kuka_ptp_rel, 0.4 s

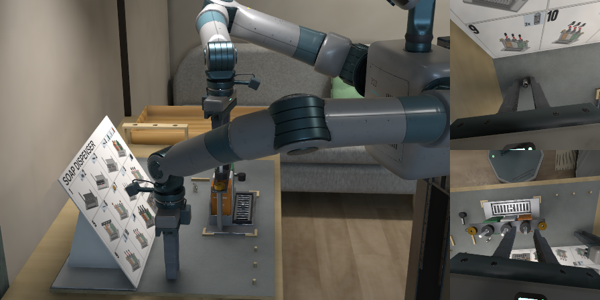R joints 111 34 -103 117 -75 81 113, 515 -126 1043, 0 0 -100, 54 84 0, 45. L joints 100 14 -124 77 -71 63 -145, 694 87 867, 0 0 -100, -35 -94 0, 28. Torso joints 701. Base. Camera 932 1351 1661, -26 -89 -37, -96 28 -1

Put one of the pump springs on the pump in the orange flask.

R: GRIP(44.4)
L: PTP_REL {A1 0.06, A2 0.15, A3 -0.07, A4 0.40, A5 -0.38, A6 -0.46, A7 0.34}
L: GRIP(8.4)
